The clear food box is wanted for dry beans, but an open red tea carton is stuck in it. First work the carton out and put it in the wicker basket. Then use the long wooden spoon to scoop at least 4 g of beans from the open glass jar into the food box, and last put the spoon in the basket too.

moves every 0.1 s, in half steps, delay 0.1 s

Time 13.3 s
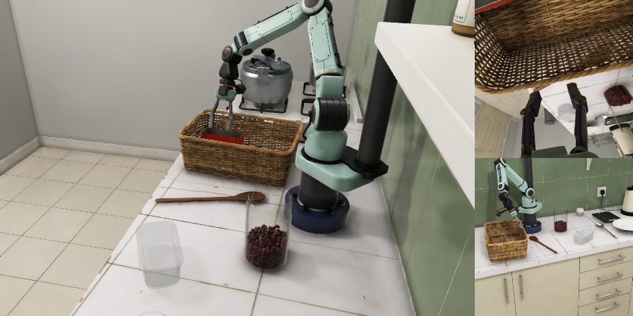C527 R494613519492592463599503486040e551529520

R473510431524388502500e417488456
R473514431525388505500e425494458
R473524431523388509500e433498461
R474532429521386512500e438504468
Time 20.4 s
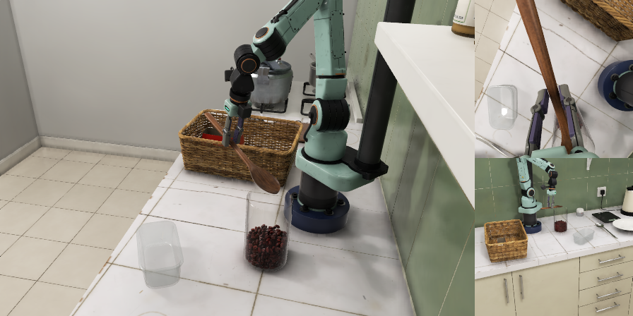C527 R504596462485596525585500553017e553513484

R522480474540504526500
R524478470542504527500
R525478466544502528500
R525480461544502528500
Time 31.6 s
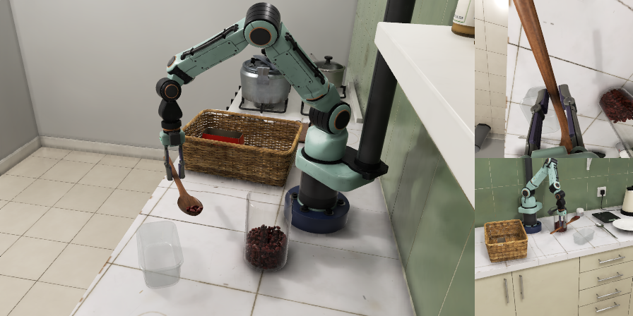C527 R467622460505599489595499532017e512535451

R440526488521510508500
R454510487529508510500
R471494483539504513500
R483482481546502516500
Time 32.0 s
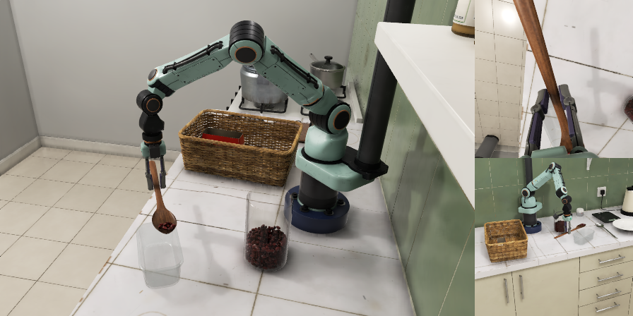C527 R457626459501600500596499527017e510540446

R495472476551500516500
R502466476553500517500
R508464470554500515500
R509464466554500515500
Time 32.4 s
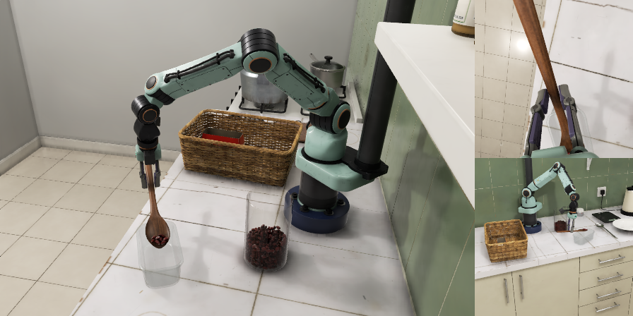C527 R456622455493596527596500527017e518541433

R510464459552500514500
R512466456551500516500
R513466454551500516500
R513468454549500515500
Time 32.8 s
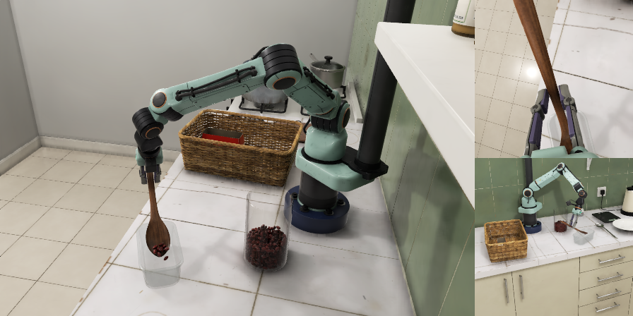C527 R458616449486584553596500526017e527547421

R513470459546500513500
R511474465540500512500
R509480473530500508500
R505486480519500507500
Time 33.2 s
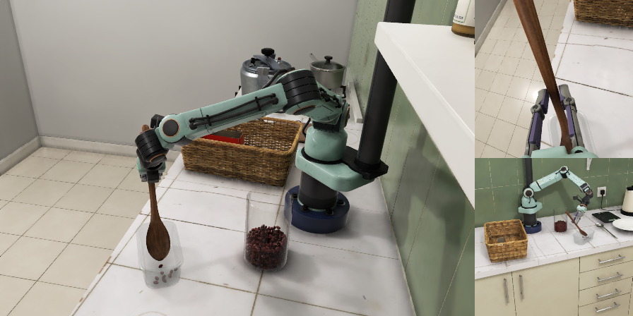C527 R459612443481568571596500526017e533555413

R503492488511500504500
hold
R501500498
hold
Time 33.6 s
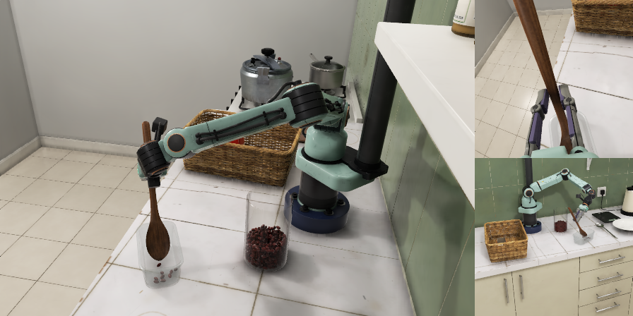C527 R460611441479562576596500526017e534557411

hold
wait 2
Re494492506
hold
Re490482513
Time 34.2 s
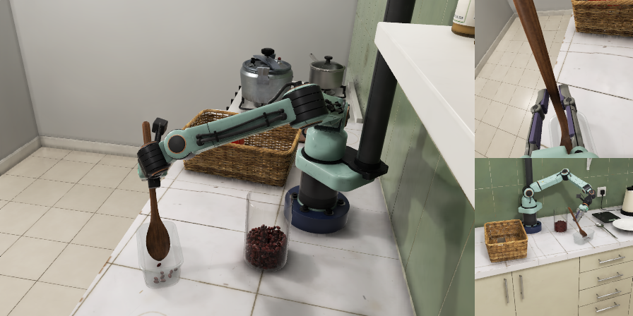C527 R460611441479562576596500527017e534556412

hold
hold
hold
hold
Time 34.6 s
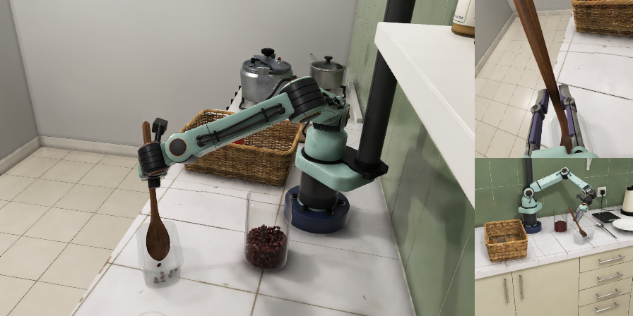C527 R460611441479562576596500526017e533555413

hold
R499496506495500497500
R497490512487500495500
R496482523471498490500
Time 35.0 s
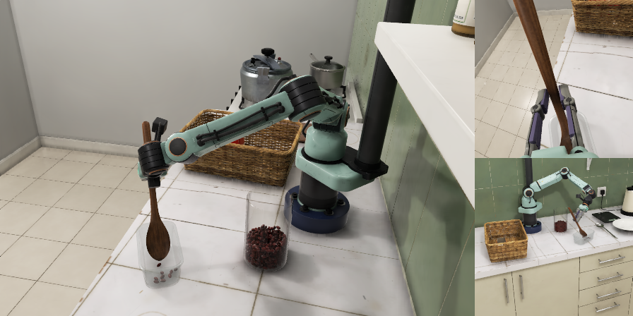C527 R460610442480564574596500526017e532553414

R499474534457496486500
R505464542446492482500
R518458548440488479500
R536452546440480476500
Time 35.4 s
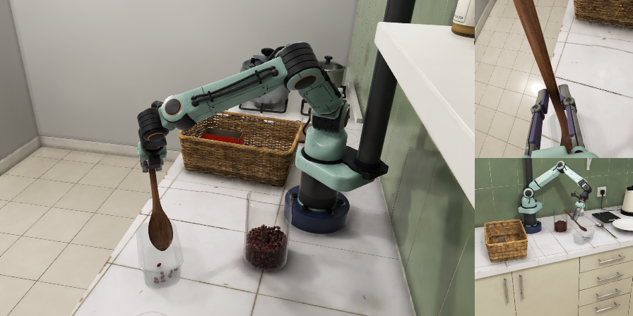C527 R460606448484582555595499530017e531538426

R553450545440474476500
R573450538446468478500
R590454532455466478500
R603464526464462482500
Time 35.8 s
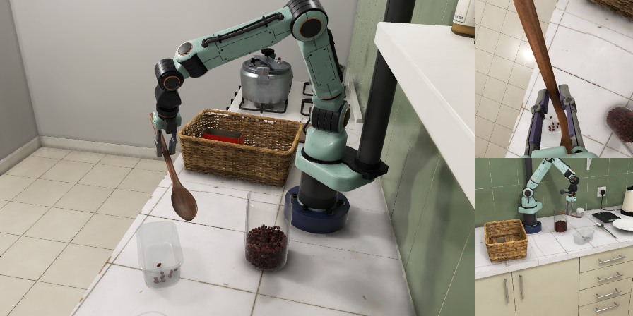C527 R470598454488596525589499545017e538522444

R613476520474460485500
R615494516484460488500
R611506516491464492500
R590514516497470494500
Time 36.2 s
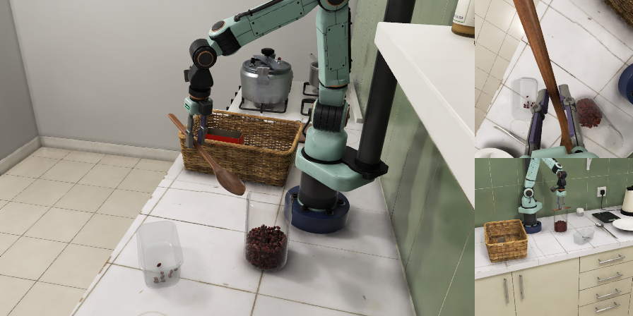C527 R488595457490599511578501563017e551513461

R566514513499478497500
R539510509
R520506505501494498500
hold
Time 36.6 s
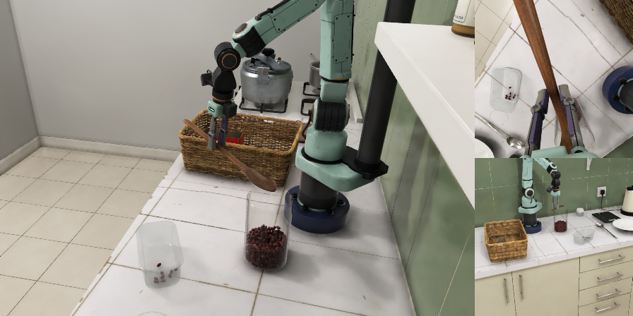C527 R496597458490599510572500570017e555512473

hold
R500500500
hold
hold
R502496497502500504500
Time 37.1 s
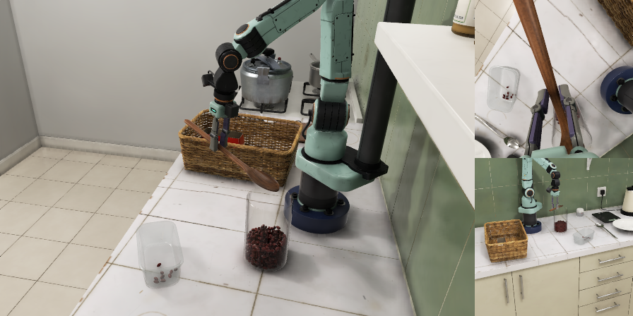C527 R496597458491599510571499570017e555512473

R506494494508500510500
R512490488516500516500
R517486482524500526500
R520482477530500532500
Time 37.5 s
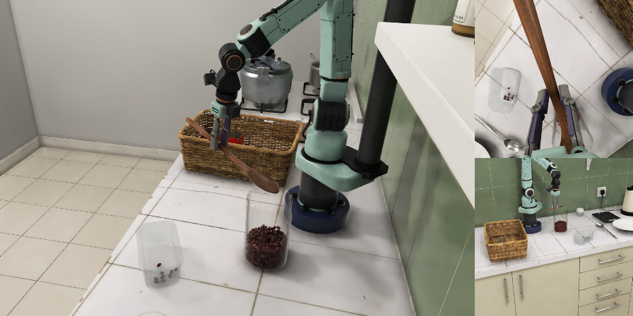C527 R497596457486598515572500570017e555512475

R524478475533500535500
R525478473534500536500
R529478470536500537500
R533478468538500538500
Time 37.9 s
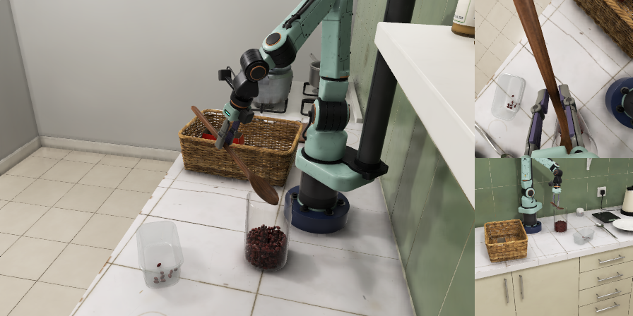C527 R501593453469589532572500570017e557511472

R535480465538500538500
R535484465538500538500
R536488463536500537500
R537492464536500537500
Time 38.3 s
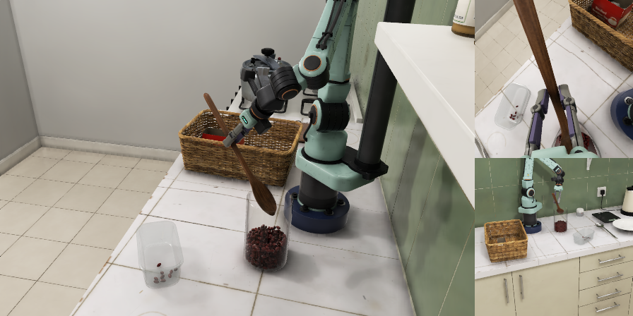C527 R506590448452573549572501570017e560513459

R538496462535500535500e554536388
R538504462534500534500
R537510464532500533500
R533520468528500528500
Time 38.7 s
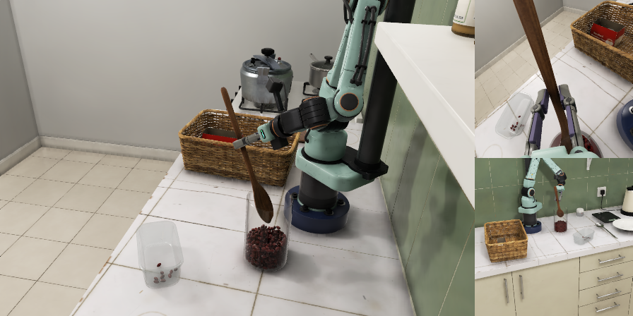C527 R512590442440552561571501570017e568519441

R528530472524500523500
R522538478516500516500
R518544481510500511500
R513544486
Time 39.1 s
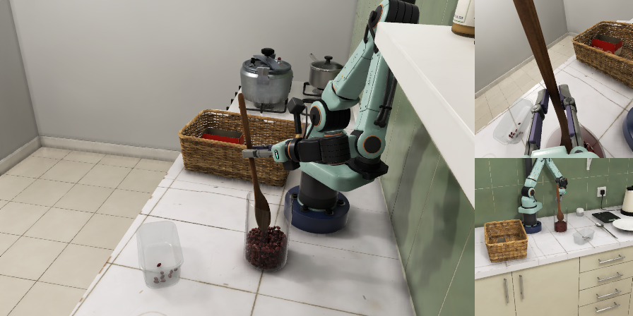C527 R516594438434536566571501570017e574527429

R508540491499500497500
R504532498492500490500
R499524502486500485500
R497520505481500482500
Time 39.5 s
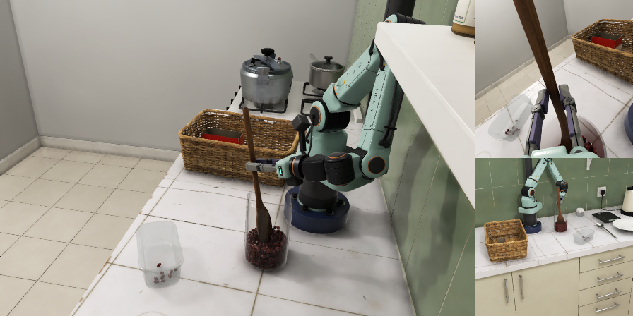C527 R518600436435537566571500570017e573529427

R496518502481500482500
R499520502482500483500
R501522498487500486500
R504526498490500489500
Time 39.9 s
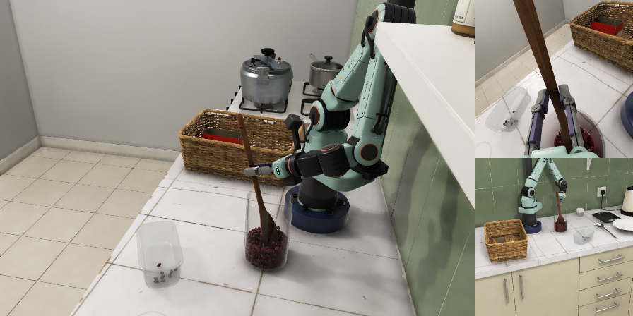C527 R517603437439549562571501570017e570525431

R506526494
R506522494
R504518493
hold
